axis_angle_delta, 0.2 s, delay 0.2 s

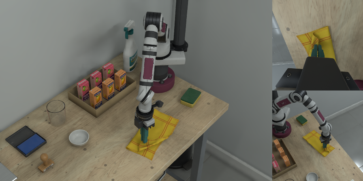R 405 -95 936, 0 -1 -100, -83 -56 0, 2. Camera 1574 -197 2245, -75 4 -66, 6 100 0

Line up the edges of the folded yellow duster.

position: 5.8 2.0 -0.5; rotation: 0.02 0.02 -1.00 15.9; gripper: 0.0
